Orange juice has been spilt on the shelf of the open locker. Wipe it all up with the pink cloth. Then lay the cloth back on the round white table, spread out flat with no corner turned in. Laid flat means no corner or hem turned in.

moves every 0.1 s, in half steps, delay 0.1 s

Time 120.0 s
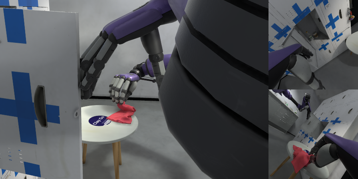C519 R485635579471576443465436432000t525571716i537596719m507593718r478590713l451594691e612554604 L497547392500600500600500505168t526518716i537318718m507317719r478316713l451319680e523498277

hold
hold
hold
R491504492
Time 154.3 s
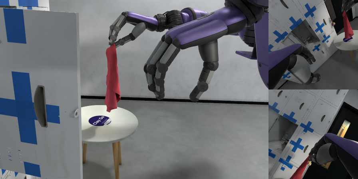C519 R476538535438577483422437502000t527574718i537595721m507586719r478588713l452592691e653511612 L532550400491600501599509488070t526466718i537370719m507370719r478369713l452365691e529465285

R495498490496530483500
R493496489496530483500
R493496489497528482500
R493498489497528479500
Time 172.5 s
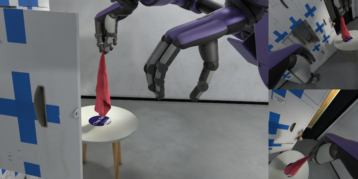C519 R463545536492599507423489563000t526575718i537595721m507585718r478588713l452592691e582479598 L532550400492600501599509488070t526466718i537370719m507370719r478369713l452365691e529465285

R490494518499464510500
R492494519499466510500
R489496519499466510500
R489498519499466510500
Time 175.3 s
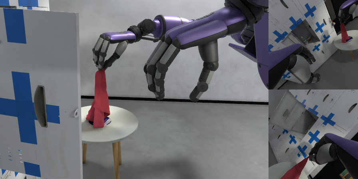C519 R463570532461588475426453452000t526575718i537595721m507585718r478588713l452592691e629517614 L532550400492600501599509488070t526466718i537370719m507370719r478369713l452365691e529465285

R533512458
R533514458498496499500
R533514458497496500500
R533512458
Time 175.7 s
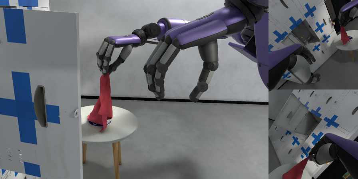C519 R470573523460588474426453451000t526575718i537595721m507585718r478588713l452592691e632519613 L532550400492600501599508488070t526466718i537370719m507370719r478369713l452365691e529465285

R533512458497496500500
R533512458
R533512458
R533512458499498502500
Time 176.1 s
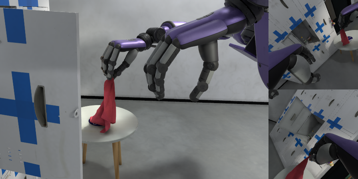C519 R477576515460588473427452451000t526575718i537595721m507585718r478588713l452592691e635520613 L532550400492600501599508488070t526466718i537370719m507370719r478369713l452365691e529465285

R533512458499496502500
R533514458
R532514456
R532514456497498500500
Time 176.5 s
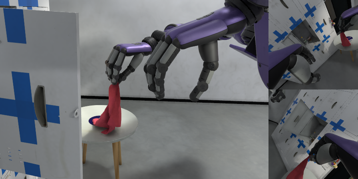C519 R483580506459587473428451451000t526575718i537595721m507585718r478588713l452592691e636520613 L532550400492600501599508488070t526466718i537370719m507370719r478369713l452365691e529465285

R533512458497496500500
R531512461e473486504
R521508476e469482503
Re469482503
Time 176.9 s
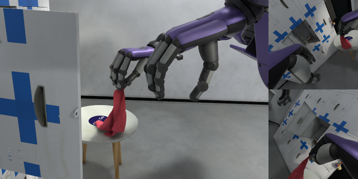C519 R489582498459587471429450450000t526575718i537595721m507585718r478588713l452592691e637520613 L532550400492600501599509488070t526466718i537370719m507370719r478369713l452365691e529465285

hold
hold
hold
hold
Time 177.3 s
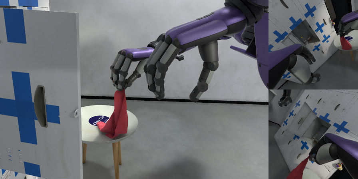C519 R489582498460587471429450450000t526575718i537595721m507585718r478588713l452592691e636520613 L532550400491600501599509488070t526466718i537370719m507370719r478369713l452365691e529465285

R500498503
hold
hold
R503498503500502503500
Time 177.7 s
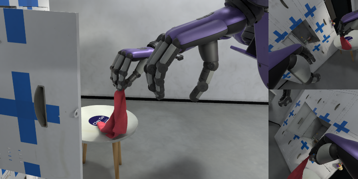C519 R489582498460587471429450450000t526575718i537595721m507585718r478588713l452592691e636519613 L532550400491600501599509488070t526466718i537370719m507370719r478369713l452365691e529465285

hold
hold
hold
hold
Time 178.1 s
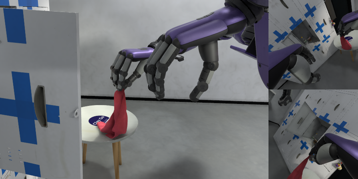C519 R489583498459586471429450451000t526575718i537595721m507585718r478588713l452592691e637520613 L532550400492600501599509488070t526466718i537370719m507370719r478369713l452365691e529465285

hold
hold
hold
hold
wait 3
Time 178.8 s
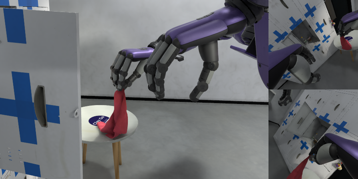C519 R489583498459586471429450451000t526575718i537595721m507585718r478588713l452592691e637520613 L532550400491600501599509488070t526466718i537370719m507370719r478369713l452365691e529465285

hold
hold
hold
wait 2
R502498501500498500500
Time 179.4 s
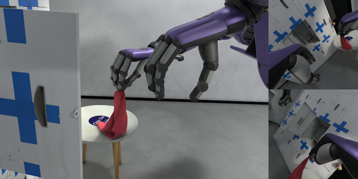C519 R489583498459586471429450451000t526575718i537595721m507585718r478588713l452592691e637520613 L532550400491600501599509488070t526466718i537370719m507370719r478369713l452365691e529465285

R506498502501494498500
R509498505501490498500
R509496505500488500500
R508496506498488499500e473476504
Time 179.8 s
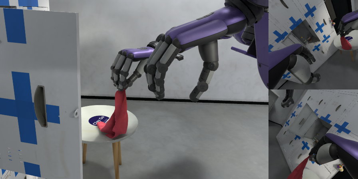C519 R490582499461587469433450446000t526575718i537595721m507585718r478588713l452592691e637518613 L532550400492600501599509488070t526466718i537370719m507370719r478369713l452365691e529465285

R506496505498488499500e469478503
R506496505500488500500e469482503
R508498506501486498500
R509496508501484498500
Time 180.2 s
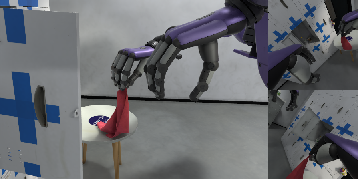C519 R492582499464587465438450439000t526575718i537595721m507585718r478588713l452592691e637515614 L532550400491600501599509488070t526466718i537370719m507370719r478369713l452365691e529465285

R510494506501484498500
R510496506500482497500
R515496507500474497500
R517496511500468497500
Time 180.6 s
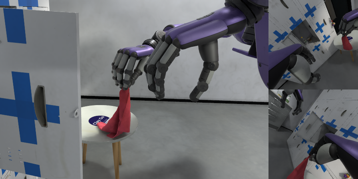C519 R495581500470587461449451430000t526575718i537595721m507585718r478588713l452592691e635517614 L532550400491600501599509488070t526466718i537370719m507370719r478369713l452365691e529465285

R517494511500466497500
R518496513501466498500
R517496514503466497500
R517498517501466496500
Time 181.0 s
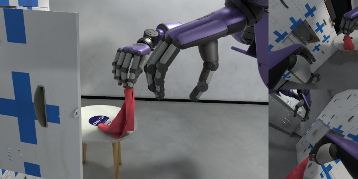C519 R499580503480587454469450419000t526575718i537595721m507585718r478588713l452592691e628515614 L532550400491600501599509488070t526466718i537370719m507370719r478369713l452365691e529465285

R517500520502466494500
R517502523504464495500
R516500524504464495500
R518502526505464494500
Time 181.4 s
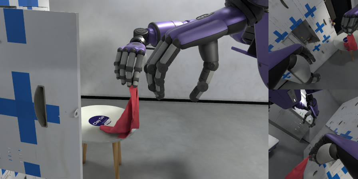C519 R503580507493586450492450414000t526575718i537595721m507585718r478588713l452592691e617512613 L532550400491600501599509488070t526466718i537370719m507370719r478369713l452365691e529465285

R518504528507464495500
R517504530507464495500
R518504531507464495500
R518504531507464495500
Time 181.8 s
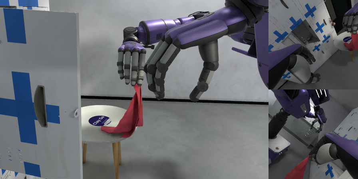C519 R507580514506587451514450414000t526576718i537595721m507585718r478588713l452592691e604509610 L532550400491600501599509488070t526466718i537370719m507370719r478369713l452365691e529465285

R518504531507464495500e407478474
R515502529508468496500e417478474
R510502516508482496500e434482478
Re455492485
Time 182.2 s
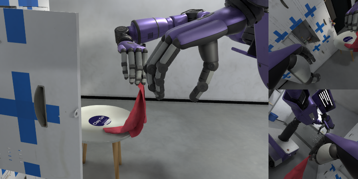C519 R511581519515587454531451419000t526576718i537595721m507585718r478588713l452592691e594506607 L532550400491600501599509488070t526466718i537370719m507370719r478369713l452365691e529465285

R503500503505498497500
hold
R502498501
hold
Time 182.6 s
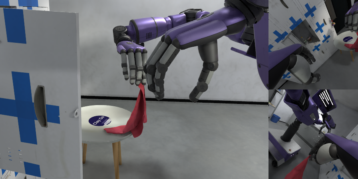C519 R511581520517588456531452418000t526576718i537595721m507586718r478588713l452592691e593506607 L532550400491600501599509488070t526466718i537370719m507370719r478369713l452365691e529465285

hold
R504500498
R504500498
hold
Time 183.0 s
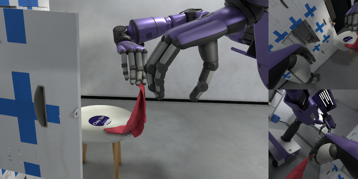C519 R511581519517588456531453418000t526576718i537595721m507586718r478588713l452592691e593506607 L532550400492600501599509488070t526466718i537370719m507370719r478369713l452365691e529465285

hold
R503498500
hold
hold
hold
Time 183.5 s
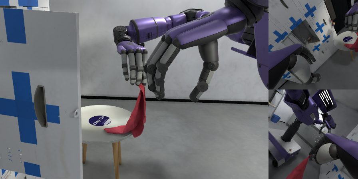C519 R511582519517588456531453418000t526576718i537595721m507586718r478588713l452592691e593506607 L532550400491600501599509488070t526466718i537370719m507370719r478369713l452365691e529465285

hold
hold
hold
hold
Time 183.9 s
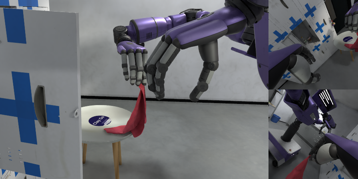C519 R511582519517588456531453418000t526576718i537595721m507586718r478588713l452592691e593506607 L532550400491600501599509488070t526466718i537370719m507370719r478369713l452365691e529465285

hold
hold
hold
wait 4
L504500501
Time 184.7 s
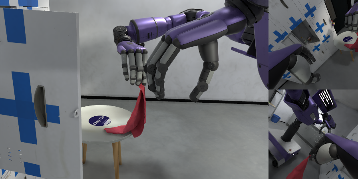C519 R511582519517588456531453418000t526576718i537595721m507586718r478588713l452592691e593506607 L532550400491600501599509488070t526466718i537370719m507370719r478369713l452365691e529465285

L505502504501498498500
L508506506504498495500
L509510508506496492500e496522480
L511514512508494491500e494522485
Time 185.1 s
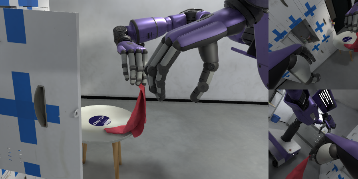C519 R511582519517588456531453418000t526576718i537595721m507586718r478588713l452592691e593506607 L533551401495600504599506490070t526466718i537370719m507370719r478369713l452365691e528467285

L514516514511492491500e491530482
L517520517512490486500e490536487
L519524518514490483500e493538484
L522524524516488482500e490542484
